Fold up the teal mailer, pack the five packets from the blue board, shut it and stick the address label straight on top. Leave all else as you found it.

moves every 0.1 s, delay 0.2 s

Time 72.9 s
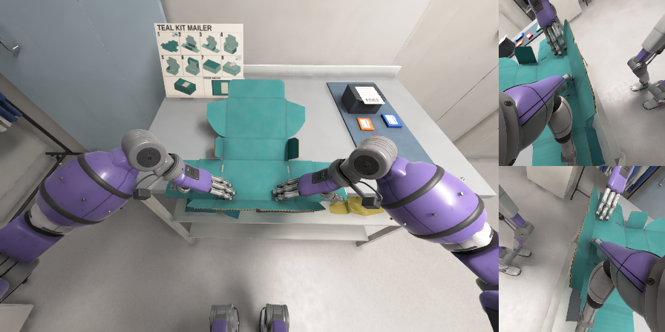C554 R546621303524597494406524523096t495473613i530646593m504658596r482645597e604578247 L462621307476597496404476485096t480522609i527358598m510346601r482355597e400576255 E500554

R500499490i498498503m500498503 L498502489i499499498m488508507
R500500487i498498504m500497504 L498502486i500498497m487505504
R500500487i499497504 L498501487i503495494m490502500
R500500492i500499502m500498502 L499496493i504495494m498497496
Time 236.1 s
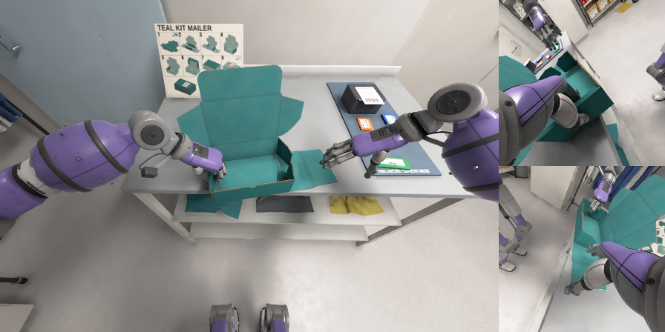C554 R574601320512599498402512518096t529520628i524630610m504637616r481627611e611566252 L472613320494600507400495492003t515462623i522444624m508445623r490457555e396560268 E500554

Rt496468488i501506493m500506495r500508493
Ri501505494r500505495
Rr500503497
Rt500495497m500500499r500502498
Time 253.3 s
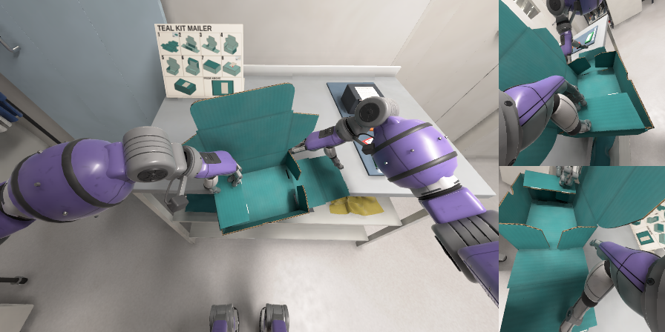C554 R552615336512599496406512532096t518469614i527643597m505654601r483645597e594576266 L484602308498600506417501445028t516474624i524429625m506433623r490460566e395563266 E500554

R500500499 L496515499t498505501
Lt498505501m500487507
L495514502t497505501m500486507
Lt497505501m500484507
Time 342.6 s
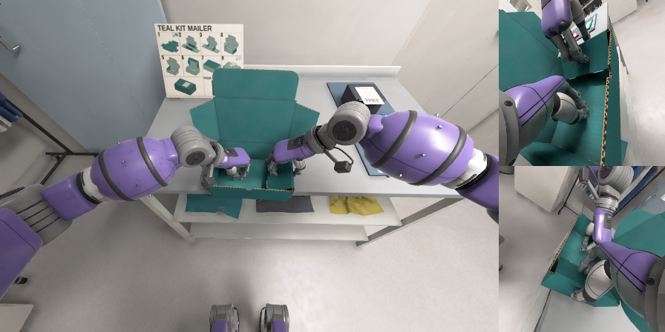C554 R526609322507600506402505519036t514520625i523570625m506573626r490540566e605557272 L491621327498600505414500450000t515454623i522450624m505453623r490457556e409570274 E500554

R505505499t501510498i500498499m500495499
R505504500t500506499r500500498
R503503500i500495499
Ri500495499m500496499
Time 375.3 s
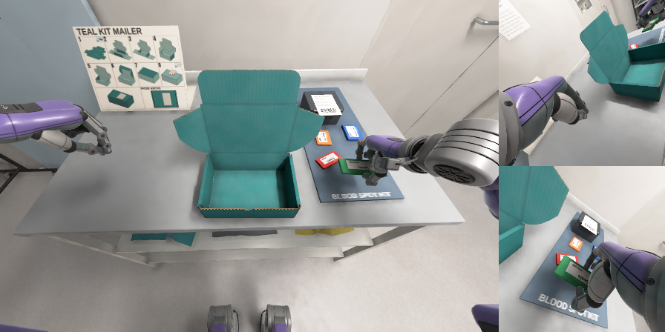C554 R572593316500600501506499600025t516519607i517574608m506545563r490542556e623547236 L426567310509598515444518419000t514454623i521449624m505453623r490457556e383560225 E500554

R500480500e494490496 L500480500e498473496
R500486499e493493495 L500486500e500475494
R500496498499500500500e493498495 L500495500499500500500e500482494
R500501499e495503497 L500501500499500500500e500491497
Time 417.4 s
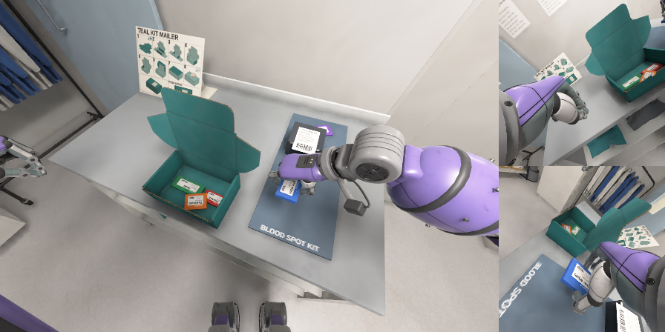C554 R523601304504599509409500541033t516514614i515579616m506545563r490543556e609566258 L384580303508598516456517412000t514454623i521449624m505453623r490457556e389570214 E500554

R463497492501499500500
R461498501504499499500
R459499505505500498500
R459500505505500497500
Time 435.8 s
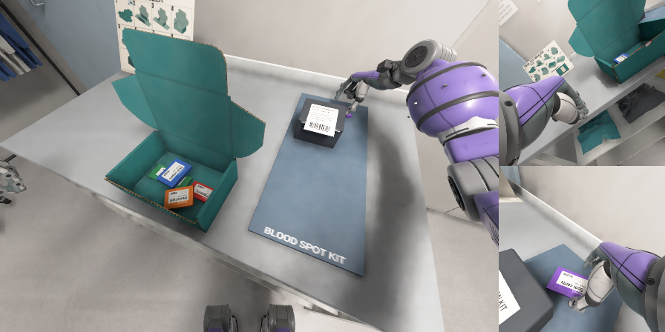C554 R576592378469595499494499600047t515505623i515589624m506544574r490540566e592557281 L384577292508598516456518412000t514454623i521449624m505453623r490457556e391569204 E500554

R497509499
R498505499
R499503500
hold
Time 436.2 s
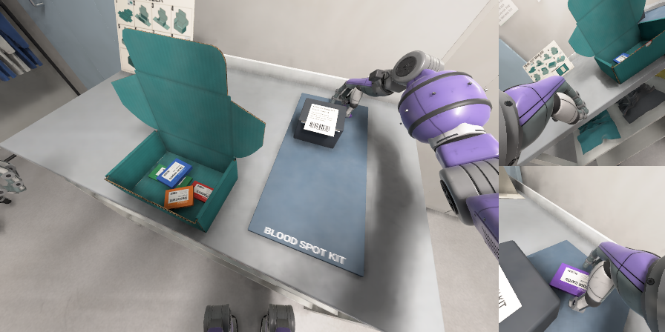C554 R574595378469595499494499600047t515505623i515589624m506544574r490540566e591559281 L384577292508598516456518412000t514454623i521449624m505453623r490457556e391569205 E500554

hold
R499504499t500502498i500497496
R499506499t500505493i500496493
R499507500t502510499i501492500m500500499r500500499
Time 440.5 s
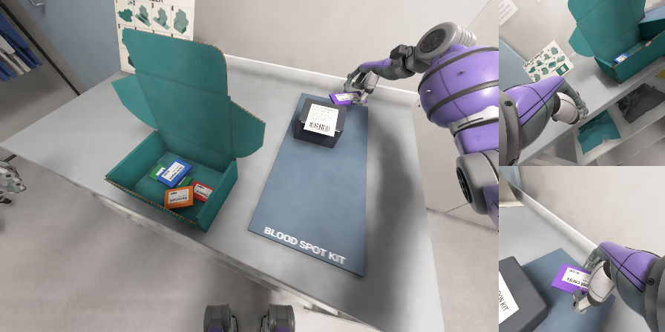C554 R580581377469595498494500600032t515515614i516578615m506545563r490543556e595552281 L384577292508598516456518412000t514454623i521449624m505453623r490457556e391569204 E500554

R503481483
R502483475
R501485468
R500485464
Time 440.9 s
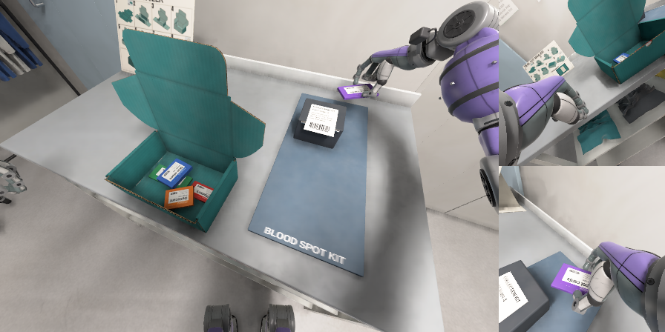C554 R582572370469595499494499600032t515515614i516578615m506545563r490543556e601551276 L384578292508598516456518412000t514454623i521449624m505453623r490457556e391569204 E500554

R498487463
R496489463
R492495463
R488500461
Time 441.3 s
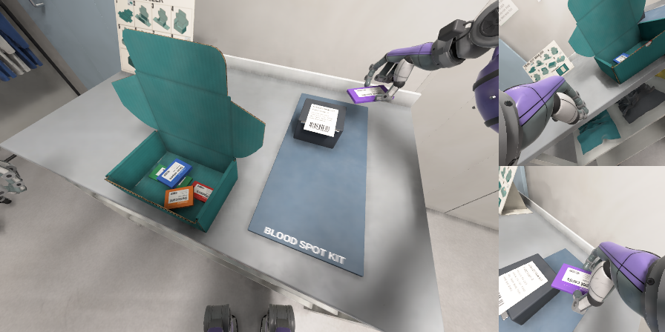C554 R581566354469595499494499600032t515515614i516578615m506545563r490543556e610552264 L384577292508598516456518412000t514454623i521449624m505453623r490457556e391569205 E500554

R487503461
R486503461
R486503460
R486503460e517481464
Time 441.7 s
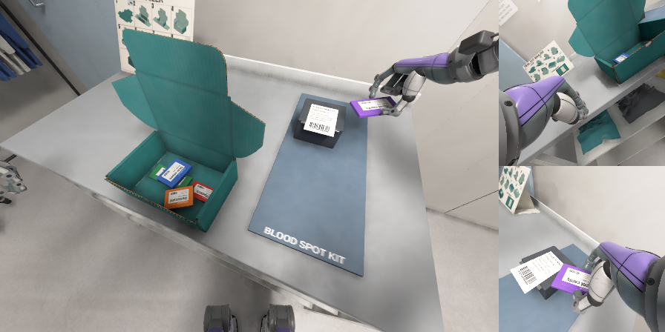C554 R577566340469595499494499600032t515515614i516578615m506545563r490543556e618552250 L384577292508598516456518412000t514454623i521449624m505453623r490457556e391569204 E500554

R487503461
R487503464
R491502477
R496500492t501506499i500494498
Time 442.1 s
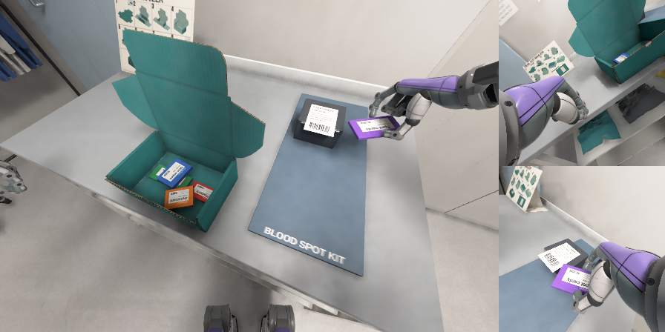C554 R571568323469595499494499600032t515515614i516578615m506545563r490543556e625542235 L384578292508598516456518412000t514454623i521449624m505453623r490457556e391569204 E500554

hold
hold
hold
R500496500e501495499 L500496500
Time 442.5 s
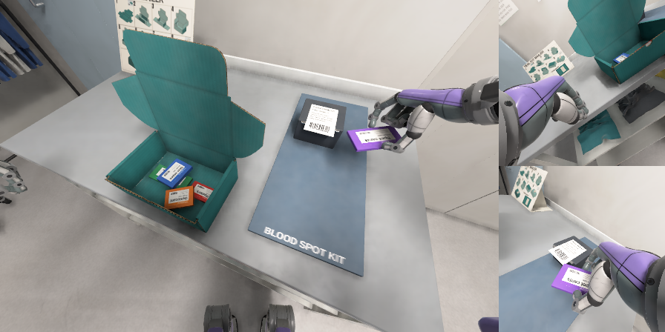C554 R569568319469595498494500600032t516515614i515578614m506545563r490543556e625541234 L384578292508598516456518412000t514454623i521449624m505453623r490457556e391569204 E500554

R500489500i501495498e501486500 L500489500e499491501
R501480500e500480500 L500481500e499485502
R501474500501500499500e500479500 L500475500e499480502
R500471500t500505498e499478501 L500471500501500500500e498477502
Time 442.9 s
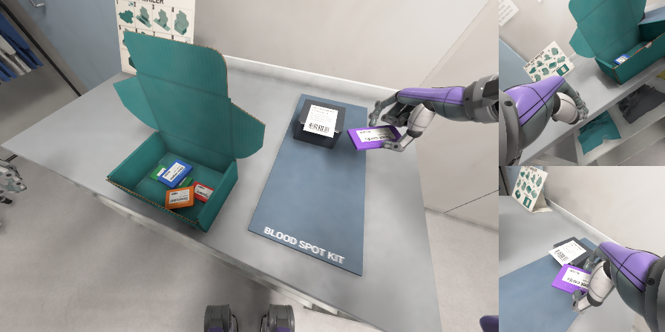C554 R569567320469595498494500600032t516515614i515578614m506545563r490543556e625538234 L384577292508598516456518412000t514454623i521449624m505453623r490457556e390568205 E500554

R500475500e499480501 L500475500e499478501
R500477500e499482500 L500478500e499479501
R500478501t500505499i501496498e498483500 L500479500e499480501
R500479500t500504499e498483500 L500478500e500479501
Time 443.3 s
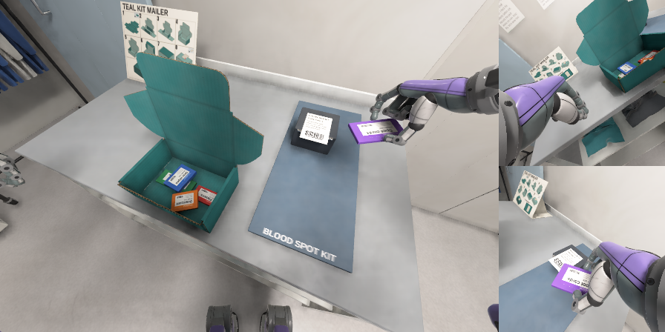C554 R569565322470595499494499600032t516515613i515578614m506545563r490543556e625539237 L384575295508598517456519412000t514454623i521449624m505453623r490457556e390568208 E500554

R500479500501500500500e498483499 L500479500e500478500
R500480500t500503499i500497499e498484499 L500481500e500479499
R500480500i500498499e497484500 L500480500e500479499
R500483500499500500500t500502499m500500501e496485500 L500482500e501479499
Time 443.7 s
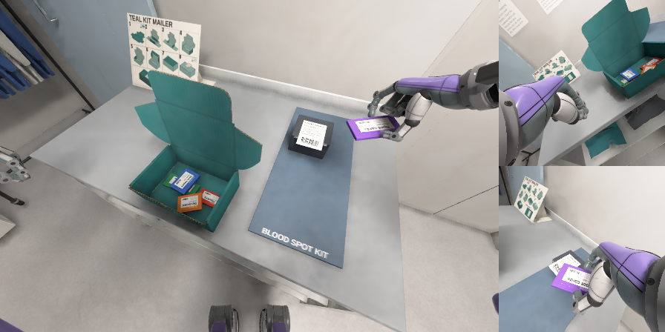C554 R569566326469595500494498600032t516514613i516578613m506545563r490543556e624543241 L384576299508598517456519412000t514454623i521449624m505453623r490457556e390570212 E500554

R500488500i500499499r500499501e495486498 L500487500499500500500e502480498
R500497500499500500500t500501499m500499502r500499502e496493499 L500496500e502488498
R500503500t500500499i500500499m500499503r500499503 L500502499499500500500
Rm500499503r500499503
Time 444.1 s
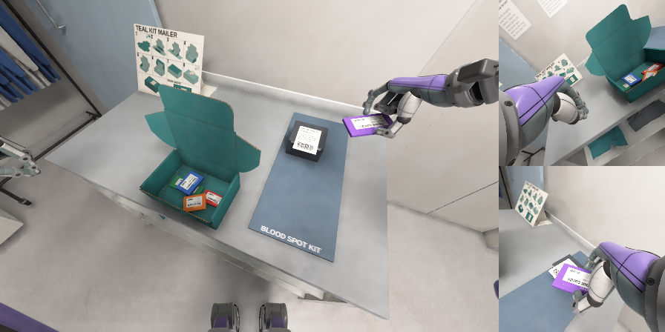C554 R569570331469595499494499600032t516514612i515579612m506545564r490543556e622547245 L384579303508598516456518412000t514454623i521449624m505453623r490457556e390572216 E500554

Rm500500504r500499503
R500498500500500500500t499500499i500501500r500499503
Rm500500503
R500499500t500498500i500502501m500500506r500499505 B500501499
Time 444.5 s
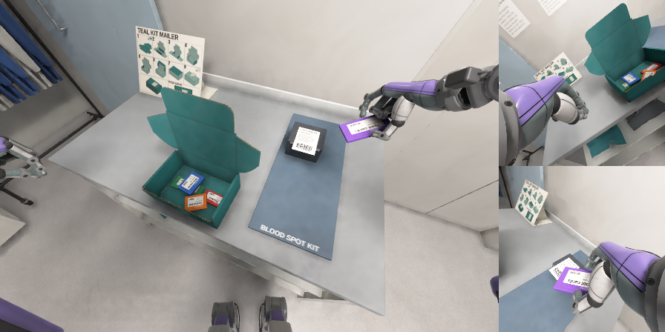C554 R569571331469595498494500600032t516514611i515579611m506544568r490541560e622548245 L384581303508598516456517412000t514454623i521449624m505453623r490457556e390572216 E500554

Rt500498500 B500504497
B499508494
B498512492
B498516490
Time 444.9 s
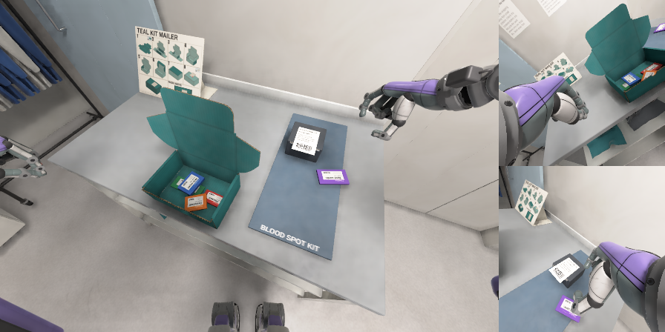C554 R569571331469595498494500600035t515513611i515581612m506544574r490540565e622548245 L384580303507598516456517412000t514454623i521449624m505453623r490457556e390572216 E500554

B498520487
B498522484
B498525482
B498528481
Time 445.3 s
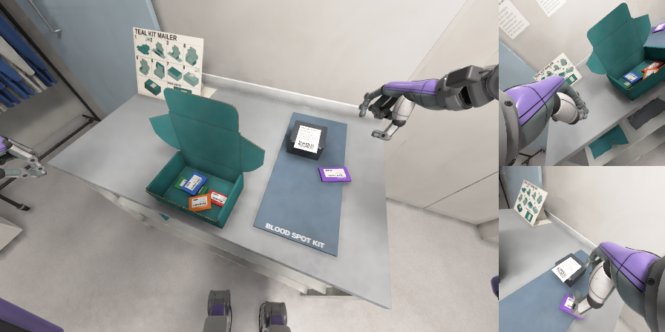C554 R569571331469595498494500600035t515512611i515581612m506544574r490540566e621548244 L384580303507598516456517412000t514454623i521449624m505453623r490457556e389572217 E500554

B497531479
B497534477
B497536475
B497537474
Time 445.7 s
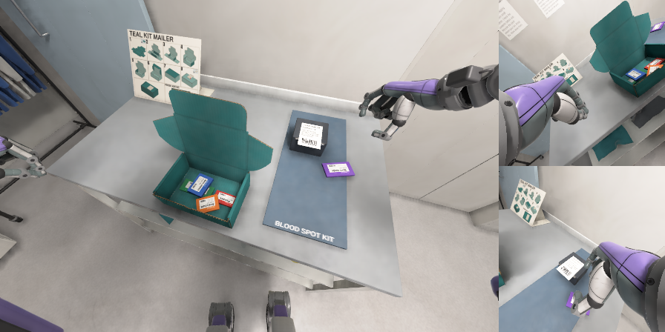C554 R569571331469595498494500600035t515512611i515581612m506544574r490540566e620548244 L384580303508598516456517412000t514454623i521449624m505453623r490457556e388572217 E500554

B497537474
B497539473
B497540472
B497540473
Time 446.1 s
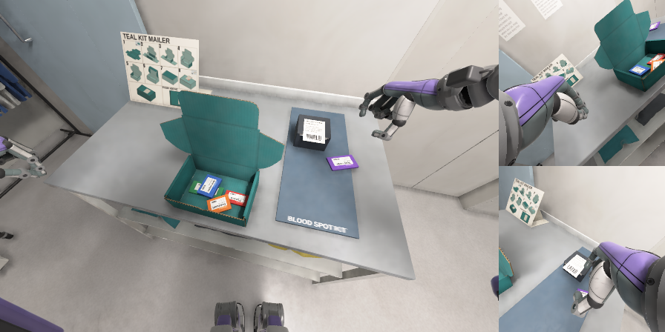C554 R569571331469595498494500600035t515512611i515581612m506544574r490540566e622548245 L384580303507598516456517412000t514454623i521449624m505453623r490457556e390572216 E500554

B497539473
B497538474
B497537474
B497536475
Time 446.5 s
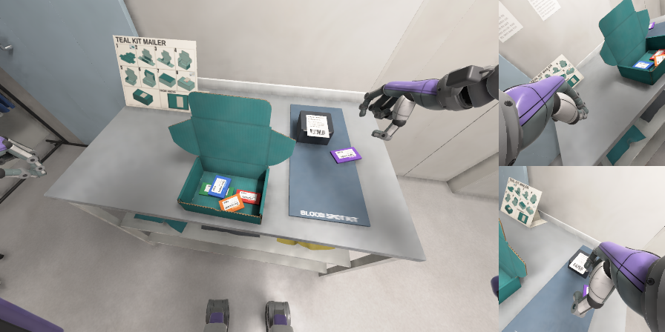C554 R569571331469595498494500600035t515512611i515581612m506544574r490540566e621548244 L384580303508598516456517412000t514454623i521449624m505453623r490457556e388572217 E500554

B497534476
B497532478
B497530479
B497527481
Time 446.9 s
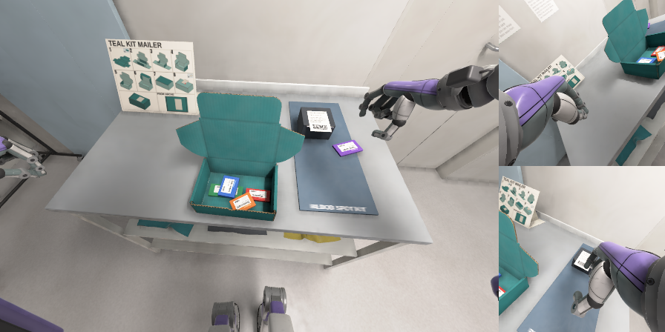C554 R569571331469595498494500600035t515512611i515581612m506544574r490540566e621548244 L384580303508598516456517412000t514454623i521449624m505453623r490457556e389572217 E500554

B498524483
B498521486
B498517488
B499513491
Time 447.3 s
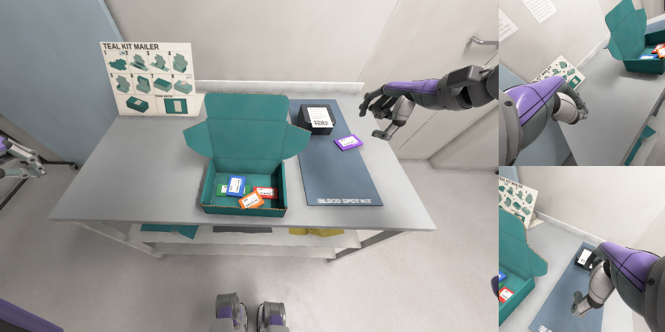C554 R569571331469595498494500600035t515512611i515581612m506544574r490540566e621548244 L384580303508598516456517412000t514454623i521449624m505453623r490457556e389572217 E500554

B499510493
B499506496
hold
hold
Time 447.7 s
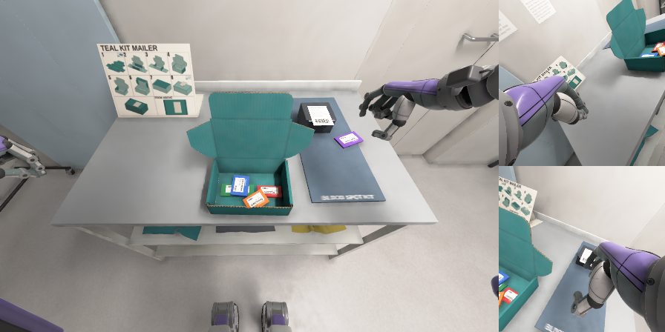C554 R569571331469595498494500600035t515512611i515581612m506544574r490540566e622548245 L384580303508598516456517412000t514454623i521449624m505453623r490457556e390572216 E500554

hold
hold
hold
hold
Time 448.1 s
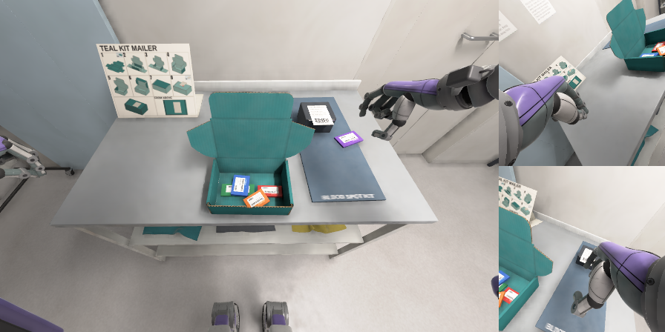C554 R569571331469595498494500600035t515512611i515581612m506544574r490540566e622548245 L384580303508598516456517412000t514454623i521449624m505453623r490457556e390572216 E500554

hold
hold
R500504500 L500503500
R500511500499500500500e501508501 L500510500499500500500e500508500
R500519500e502516502 L500519500e499516500
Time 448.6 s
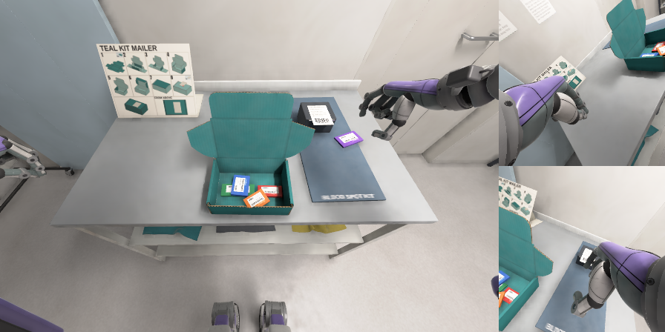C554 R569571331469595498494500600035t515512611i515581612m506544574r490540566e622548245 L384580303508598516456518412000t514454623i521449624m505453623r490457556e390572216 E500554

R500526500499500500500e503521502 L500525500499500500500e500523500
R500526500e503519500 L500526500e501524500
R500524500e503518499 L500524500e502524500
R500521500e503516500 L500521500e501522500
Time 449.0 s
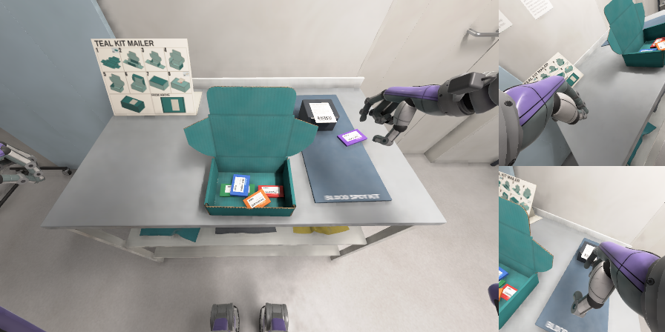C554 R569572327469595497494501600035t515512611i515581612m506544574r490540566e623547241 L384581299508599514456516412000t514454623i521449624m505453623r490457556e391573212 E500554

R500519500e503516500 L500519500e500521500
R500521500e502517500 L500521500e500522500
R500520500e502516499 L500520500e501522500
R500518500e502515499 L500518500e500520500
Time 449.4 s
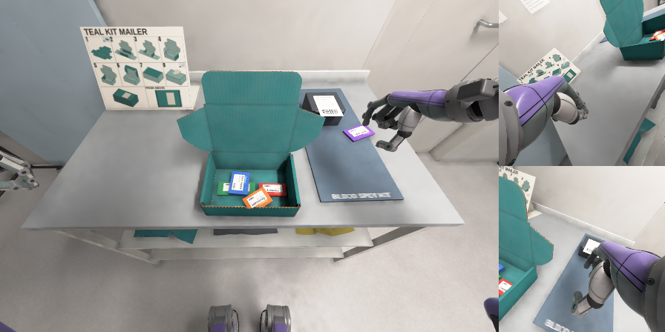C554 R569571323469595497494501600035t515512611i515581612m506544574r490540566e624544237 L384581295507599514456516412000t514454623i521449624m505453623r490457556e391572208 E500554

R500518500e502515499 L500519500501500500500e500520500
R499518500501500500500e502515499 L500519500e500521500
R499514500e502514500 L500515500e499520502
R500506500 L500507501e499512502
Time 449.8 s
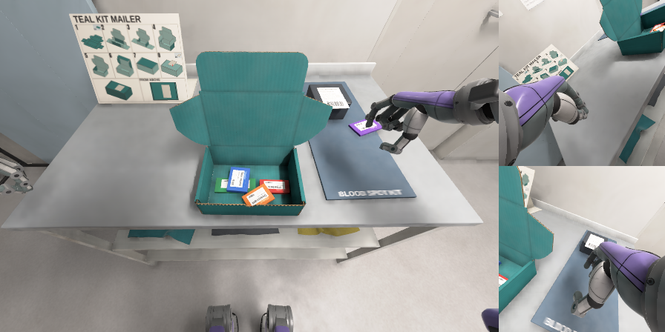C554 R569570320469595497494501600035t515512611i515581612m506544574r490540566e625541235 L384580292508599515456517412000t514454623i521449624m505453623r490457556e391571205 E500554

hold
hold
L500501500500500500500
hold
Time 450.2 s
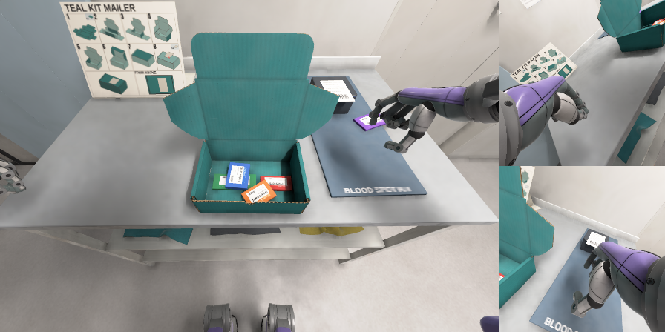C554 R569568319469595498494500600035t515512611i515581612m506544574r490540566e626538234 L384577292507598516456517412000t514454623i521449624m505453623r490457556e391569205 E500554

hold
R514504517501496496500t500495507i500506508e495516513
R527508534502492493500t500493512i500504510
R531510542502489491500t500494510
R531510542502489490500i500503504
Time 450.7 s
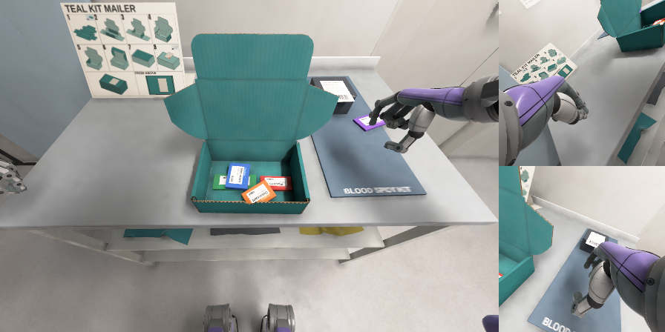C554 R575569326474597498488499599042t515508617i515586620m506544574r490540566e624544239 L384577292507598516456517412000t514454623i521449624m505453623r490457556e391569205 E500554

R531509540502490491500
R532509540503490491500
R533510541503490490500t500499500
R531510540503490490500
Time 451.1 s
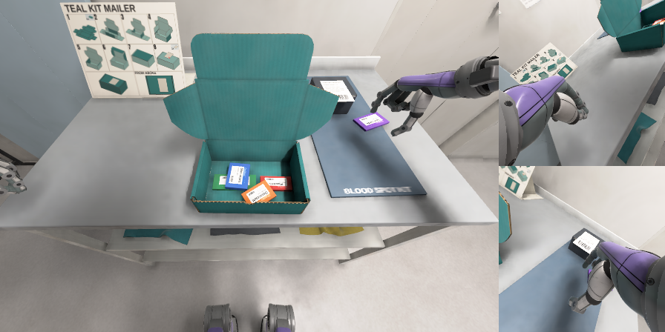C554 R587573341485599497474499597046t515506623i515589623m506544574r490540566e617551254 L384577292507598516456517412000t514454623i521449624m505453623r490457556e391569205 E500554

R526512536502492492500
R518515529502494494500
R510520522
R504523517501500498500
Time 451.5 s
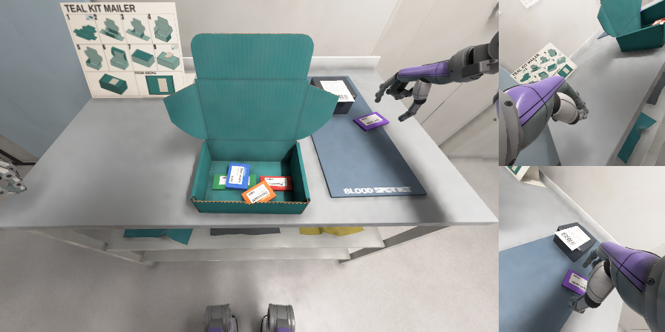C554 R599577358497600499461500592047t515505622i515589624m506544574r490540566e609551268 L384577292507599516456517412000t514454623i521449624m505453623r490457556e391569205 E500554

R501525515t499500500
R500523513
R500515508
hold
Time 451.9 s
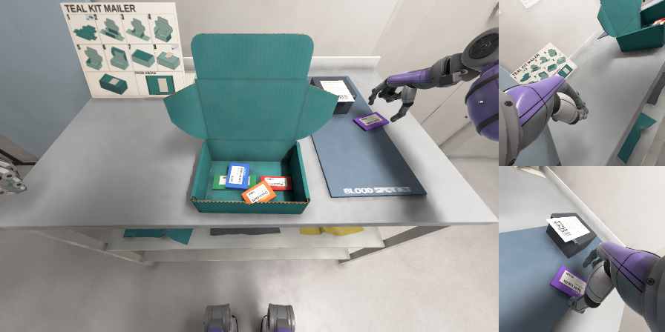C554 R600587365499600500460500591047t515505622i515589624m506544574r490540566e603553273 L384577292507599516456517412000t514454623i521449624m505453623r490457556e391569205 E500554

hold
R500500500
R500502500
R501508501
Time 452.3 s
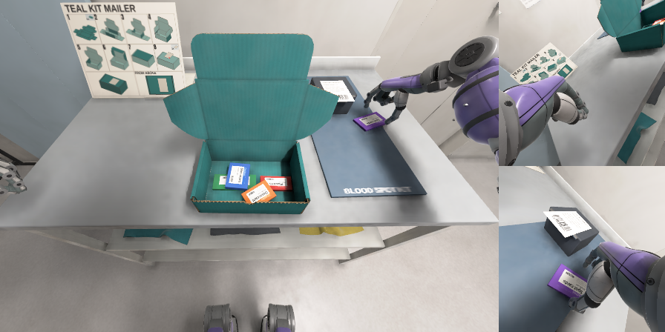C554 R601589366500600500460500592047t514505623i515589624m506544574r490540566e603553274 L384577292507598516456517412000t514454623i521449624m505453623r490457556e391569205 E500554

R501513501
R501513500
R500510500
R500509500
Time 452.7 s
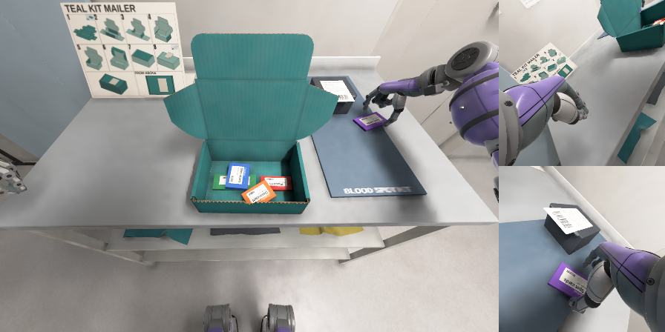C554 R601594367500600500460500592047t514505623i515589624m506544574r490540566e602555273 L384577292507598516456517412000t514454623i521449624m505453623r490457556e391569205 E500554

R500508500
R500505500
Rt498501500
L500500500
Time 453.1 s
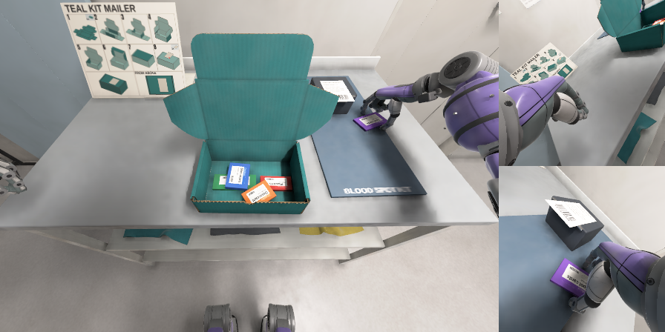C554 R601596367500600500460500592047t514504623i515589624m506544574r490540566e602555274 L384578292507598516456517412000t514454623i521449624m505453623r490457556e391569205 E500554

Rt498501500
Rt501502498i500497495
R500505500t501504497i500497498
R500506500500500500500t502512500i501489500m500500499r500500499
R499506500t502522497i502481497m500500497r500500497
R499508501t502522497i502482496
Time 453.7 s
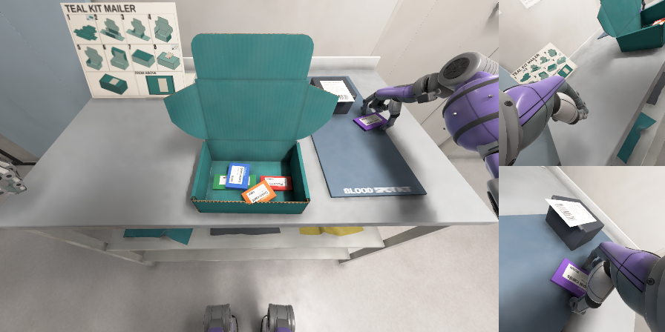C554 R601596367500600500460500592045t515505621i515586621m506544574r490540566e602556274 L384577292507598516456517412000t514454623i521449624m505453623r490457556e391569205 E500554

R499510501t502518497i501491497m500500497r500500497
R498511501t501510498i500499499m500500497r500500497
R498511502t501511498i500496499m500500497
Rt501512497i500493499m500500497r500501497
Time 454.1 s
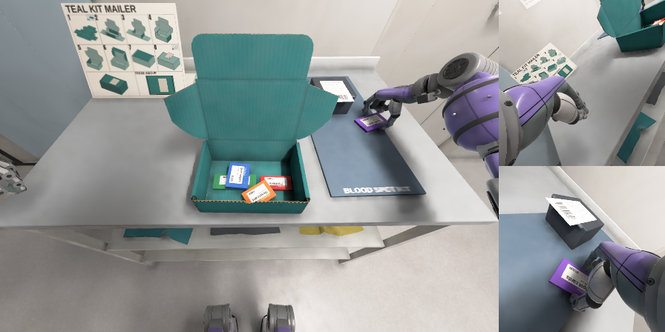C554 R602596367501600499461501592036t515510621i516578620m506544571r490540562e602555274 L384578292508598516456517412000t514454623i521449624m505453623r490457556e391570206 E500554

Rt501513497i501491499m500500497r500501497
Rt500513497i501491499m500500497
Rm500500497r500501498
Rt500512497i500492499m500500497r500501498
